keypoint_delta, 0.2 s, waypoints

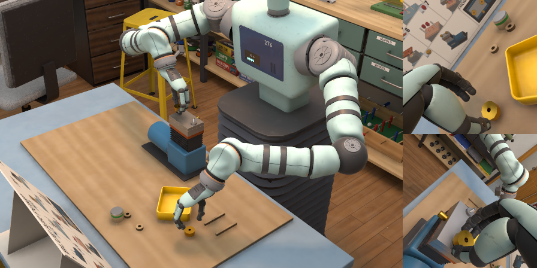R -59 761 1287, 0 100 1, 53 1 -85, 21, tips 15 23 104, 18 56 105, 3 56 105. L -22 907 966, 0 100 0, 88 0 47, 38, tips 12 -14 105, 17 -65 106, 3 -65 105. Base. Camera 1767, 0 55 83, 100 -1 0

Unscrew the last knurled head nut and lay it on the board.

R499500499500501478502500522t498512497i499491497m500496499 L500500500503500501495500497t500500500i500500500m500500500 B500500500
